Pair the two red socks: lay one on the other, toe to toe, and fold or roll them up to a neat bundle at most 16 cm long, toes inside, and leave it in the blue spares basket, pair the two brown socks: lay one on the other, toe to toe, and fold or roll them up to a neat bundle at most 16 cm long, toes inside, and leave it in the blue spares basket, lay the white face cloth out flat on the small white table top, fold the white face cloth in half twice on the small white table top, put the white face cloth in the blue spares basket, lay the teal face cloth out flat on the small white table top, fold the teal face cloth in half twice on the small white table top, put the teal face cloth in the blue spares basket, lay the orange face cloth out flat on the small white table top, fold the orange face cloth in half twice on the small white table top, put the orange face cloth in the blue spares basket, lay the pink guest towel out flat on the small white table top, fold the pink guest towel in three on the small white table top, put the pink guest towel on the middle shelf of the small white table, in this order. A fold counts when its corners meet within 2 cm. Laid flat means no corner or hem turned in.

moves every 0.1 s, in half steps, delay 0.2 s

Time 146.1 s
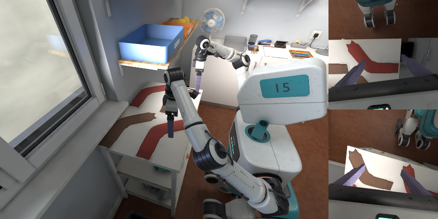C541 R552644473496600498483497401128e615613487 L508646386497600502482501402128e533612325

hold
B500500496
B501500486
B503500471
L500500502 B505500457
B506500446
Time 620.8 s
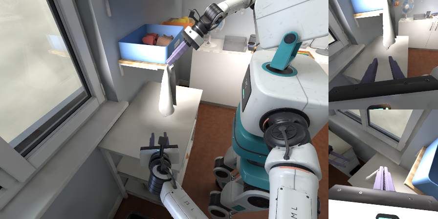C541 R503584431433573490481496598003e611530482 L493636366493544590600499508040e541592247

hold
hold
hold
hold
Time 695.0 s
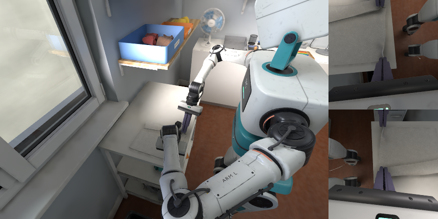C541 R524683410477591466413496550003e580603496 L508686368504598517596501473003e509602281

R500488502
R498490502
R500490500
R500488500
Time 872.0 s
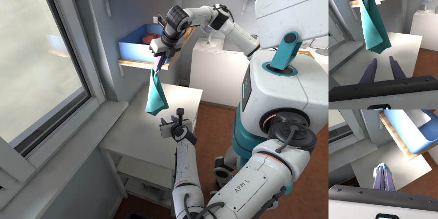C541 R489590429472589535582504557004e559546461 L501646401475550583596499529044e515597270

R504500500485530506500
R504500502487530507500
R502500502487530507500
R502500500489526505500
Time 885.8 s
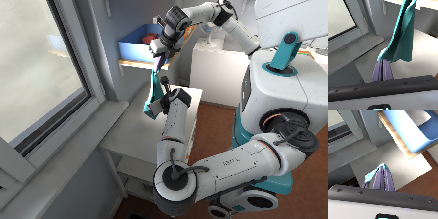C541 R488591430471589535578500563004e562541460 L480629404454567558578499562003e505585286

R496502500511468495500 L494486481500510500500
R498504498511468495500 L494484481500510500500
R498506498510468497500 L492484483498512498500
R496506500510468497500 L492486483498512498500
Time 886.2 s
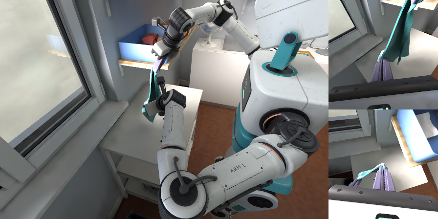C541 R487591429466587535560492580004e563542462 L478626400459568561583500556003e508583280

R496508500512468497500 L492486483498510498500
R496508500512468497500 L492486483498510500500
R496508500512468497500 L490484483498510500500
R496508500512468497500e510500515 L492484483498510498500
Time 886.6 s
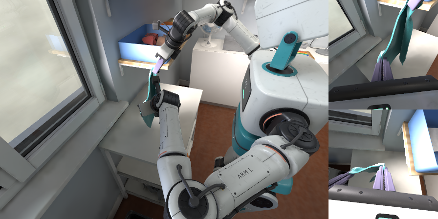C541 R487592428460585533541484590004e564543465 L477623397464569563586499550003e510582277

R496508500512470499500 L492484483496510498500
R496508502510470499500 L490484483496508500500
R496512502512468499500 L490484485498508500500e507490491
R496512502512468499500 L490484485498510500500
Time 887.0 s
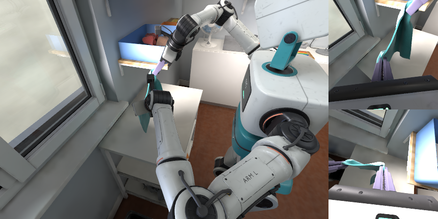C541 R486594428454583531519475595004e566543468 L475620393469570564590499544003e512581274

R494510499512468499500 L490484485498510498500
R494510497512468499500 L490486485498508498500
R494512497512470499500 L490488485496508500500
R494514499512470501500 L489486487498508500500
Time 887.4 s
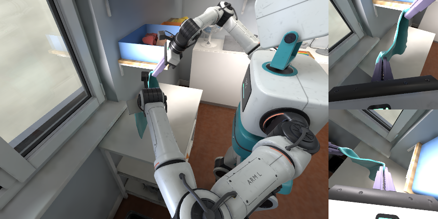C541 R485597428447581527495466594004e568546473 L473616390474571565593499537003e513579272

R494516499514468501500 L489484489498508500500
R494518501514468501500 L489486489498508500500
R494520501512468501500 L489486491498506500500
R492522503512468501500 L487488491498506500500
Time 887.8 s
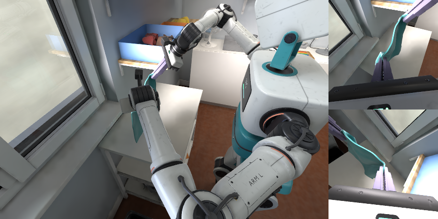C541 R484600427441578521474457586004e570548477 L470613386478573565595500532003e513579272

R492522503512470503500 L485488490496506500500
R492522503512470503500 L485490490498506500500
R492516503510476501500 L489490493498506500500
R494510499508482501500 L492494495
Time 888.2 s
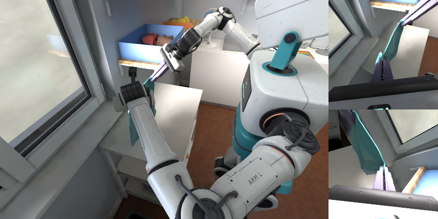C541 R482605427436575514455449573004e572553482 L467610384482574565596500527003e513578273

R498506500e506498503 L496496498500502500500
hold
L500500498
hold
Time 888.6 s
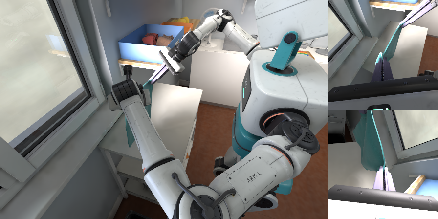C541 R481608428434574509447444564004e573555484 L466609383484575564597500525003e512578274

hold
hold
hold
hold
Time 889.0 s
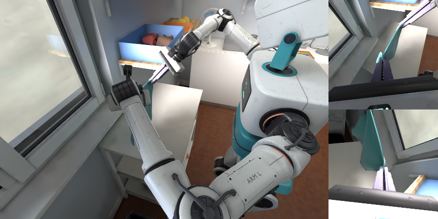C541 R481608428434574509447444564004e573554484 L466609383484575565597500525003e512578274

hold
R500500500502498500500
hold
hold
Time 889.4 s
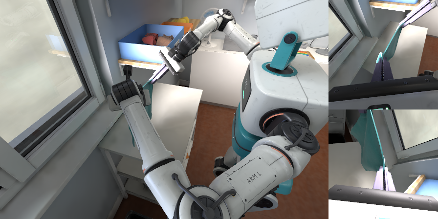C541 R481607428434574509447444564004e573554484 L466609383484575565597500525003e512578274

hold
hold
hold
hold
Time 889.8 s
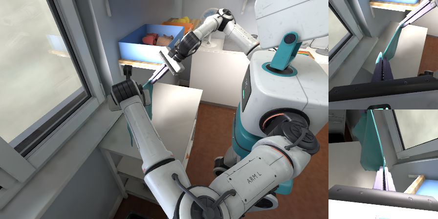C541 R481607428433574509446444563004e573554484 L466609383484575565597500525003e512578274

hold
hold
hold
hold
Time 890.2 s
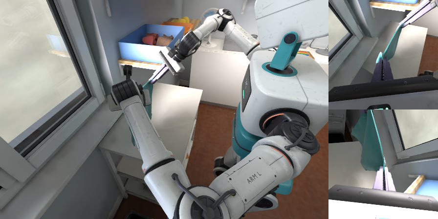C541 R481607428433574509446444563004e573554484 L466609383484575565597500525003e512578274

hold
hold
hold
hold
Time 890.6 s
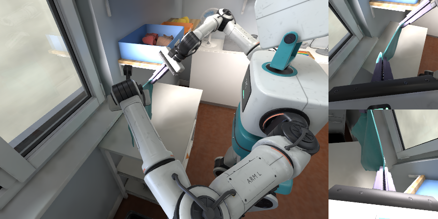C541 R481607428433574509446444563004e573554484 L466609383484575565597500525003e512578274

hold
hold
hold
hold
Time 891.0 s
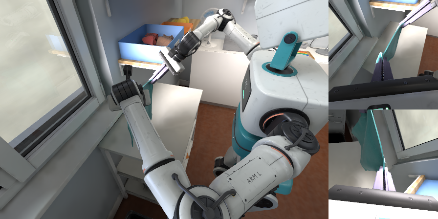C541 R481607428433574509446444563004e573554484 L466609383484575565597500525003e512578274

hold
hold
hold
hold
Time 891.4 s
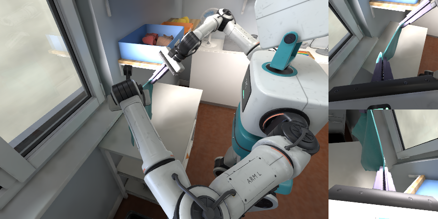C541 R481607428433574509446444563004e573554484 L466609383484575565597500525003e512578274

hold
hold
R492504501502498500500 L490504503494504497500
R481510504504498500500 L479508504486510497500
R471514507506496503500 L469512507478514496500
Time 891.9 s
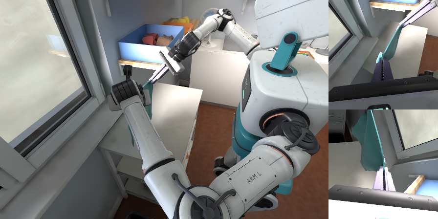C541 R481607428433574509446444563004e573554484 L465609383484575564597500524003e512578274

R465512506508494503500 L467516509474514497500
R465512506508494503500 L467516511472514499500
R465512508510494503500 L467516509472514499500
R465516510510494501500 L465518508472514499500
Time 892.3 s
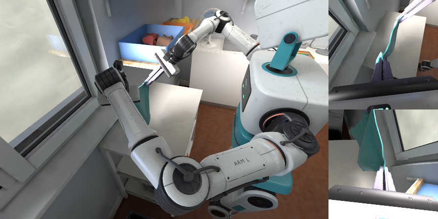C541 R475610429432573511445440558004e570556483 L459612385493585552599500514003e506576286

R463516510510494501500 L463518508472514499500
R461522510510492501500 L461524506474514503500
R461530508510490501500 L461532506479514510500
R469528505510490501500 L467532505482516516500
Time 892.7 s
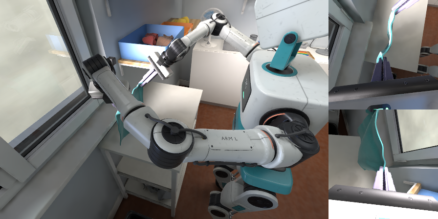C541 R467614431431572513443436551004e566558480 L451616386499594534600500503003e501571306

R478524502508492499500 L475526503484520518500
R484518502506494499500 L481518504486522521500
R485516504504494498500 L485516504486520521500
R487514505 L488514499482514520500
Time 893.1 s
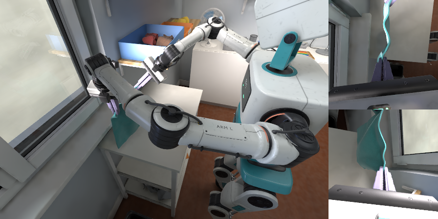C541 R460620432431571513439433543004e561562477 L444623388490597520598513486003e501571319

R492512503502496498500e495498493 L489514493478508518500
R496508502e497496494 L489510487474502513500
R498504502502498496500 L492506483475494509500
L494502485479490506500
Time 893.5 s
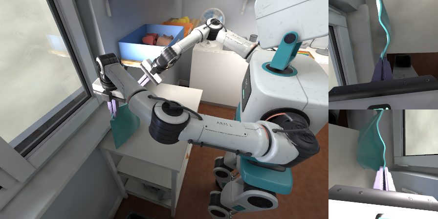C541 R458623433432572512437433540004e560563476 L442626386479597508595522477003e501570320

R500500502500500498500 L497498488484490502500
hold
hold
hold
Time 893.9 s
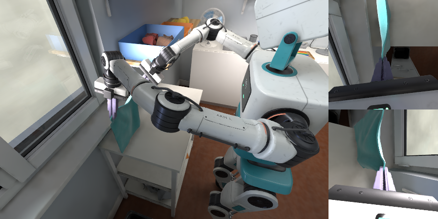C541 R458624433433573513436434540004e560563476 L441626384476597493595522480003e503568328

hold
hold
hold
hold
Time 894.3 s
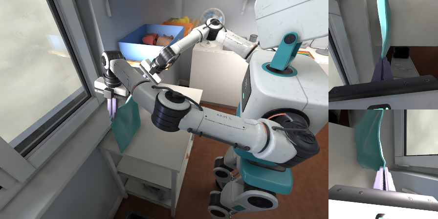C541 R458624433433573513436434540004e560563476 L441626384476597493595522480003e503568328

R518504498 L515506494498502502500
R537510496500498498500 L532514487495502506500e496486463
R553518492502498496500 L546518481493504507500
R560528488502498496500 L557524476493504507500
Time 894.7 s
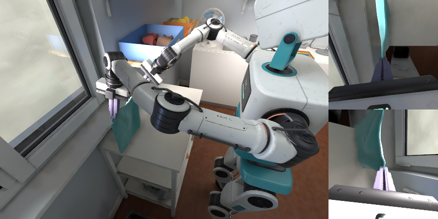C541 R460624433433573512436434540004e561563476 L443627383474596492595523479003e502568327

R555538490503496494500 L557534476495504508500
R549542489503496494500 L554538480495504506500
R549546489503498494500 L552544483496502504500
R550550487503498494500 L552550487496500504500
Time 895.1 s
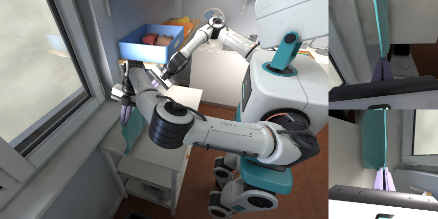C541 R472631430435575512433436537004e564563481 L455634378468594489592529475003e502566314

R552550487501498494500 L550550485497500506500
R554550488501498494500e501512506 L546548483
R552550487502498496500e499514506 L544546483500500504500
R547550489502498496500e494518499 L544548483498500504500
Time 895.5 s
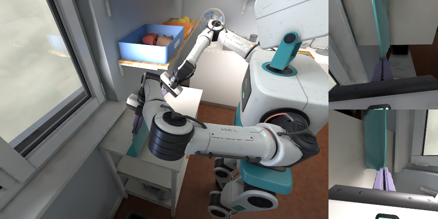C541 R484641427437577512430438535004e565566483 L466644374464592487591532474003e502568309

R545552489501498494500 L546550487498500504500
R544554487501498494500 L545550491
R546554487501498494500 L545550489500500502500
R548554485501498494500 L546548487502500502500
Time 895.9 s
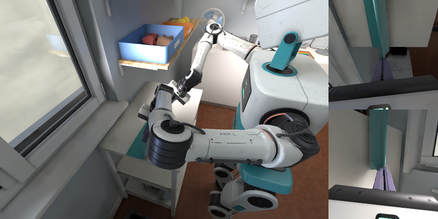C541 R494653424439579511428440534004e564570483 L476655371461591486590535474003e502571306

R548552481501498494500 L548548485
R548550481e483526486 L550548483
R548548483501498494500 L550548483
R548546485501498492500 L548546483e497520506
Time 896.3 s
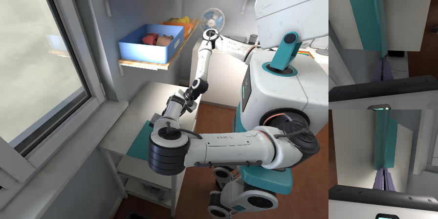C541 R504664421442581511425442533004e562577483 L486666368460591487590536474003e501576305

R550546487 L550548483e497522510
R551546489501500494500 L550548485
R554548488499498492500 L550548483
R552546487499498492500 L548548483
